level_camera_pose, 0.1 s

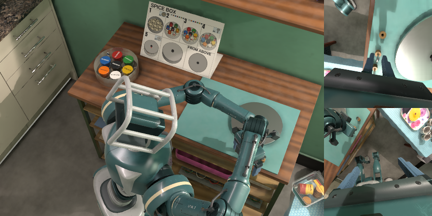R 248 1216 634, 0 100 0, 43 0 -90, 110. L 333 1489 819, 0 100 0, 47 0 88, 23. Base. Camera 2348, -3 81 58, 100 4 0
R562804408500600500543500410110 L583872455500600500547500588023 B500500500

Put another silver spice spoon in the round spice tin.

L583872455500600500547500588018
